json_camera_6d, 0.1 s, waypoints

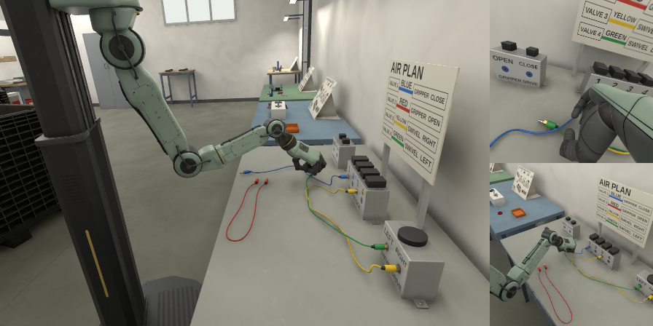R 269 36 1189, 17 74 65, 93 9 -35, 13, tips 23 34 129, 23 79 131, 8 52 89, -13 49 79. Base. Camera 1343, -5 -92 -38
{"arm": {"position": [0.269, 0.036, 1.189], "rotation": [0.315, -0.670, 0.673, 0.933, 0.090, -0.348], "gripper": 0.013, "thumb": [0.023, 0.034, 0.129], "index": [0.023, 0.079, 0.131], "middle": [0.008, 0.052, 0.089], "ring": [-0.013, 0.049, 0.079]}, "base": [0.000, 0.000, 0.000]}

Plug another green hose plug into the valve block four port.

{"arm": {"position": [0.277, 0.034, 1.207], "rotation": [0.316, -0.670, 0.671, 0.933, 0.091, -0.349], "gripper": 0.013, "thumb": [0.023, 0.034, 0.129], "index": [0.023, 0.079, 0.131], "middle": [0.008, 0.053, 0.088], "ring": [-0.013, 0.049, 0.079]}, "base": [0.000, 0.000, 0.000]}
